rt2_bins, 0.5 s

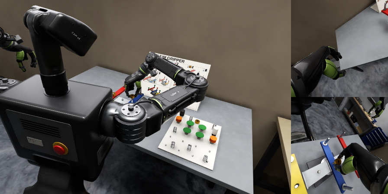R 447 -92 139, 0 0 -100, -42 91 0, 11, tips 15 28 124, 15 63 125, 6 45 63, -10 42 56, -22 42 51. L 329 422 265, 0 0 -100, -100 0 0, 42, tips 15 -19 124, 23 -76 125, 6 -76 125, -10 -40 66, -21 -39 59. Base. Camera -357 -344 660, 83 18 -53, 25 -97 6

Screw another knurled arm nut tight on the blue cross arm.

0 128 128 118 128 128 128 255 128 128 128 128 128 128 128 128 128 128 128 128 128 128 128 128 128 128 128 128 128 142 128 128 128 128 128 128 128 128 128 128 128 128 128 128 128 128 128 128
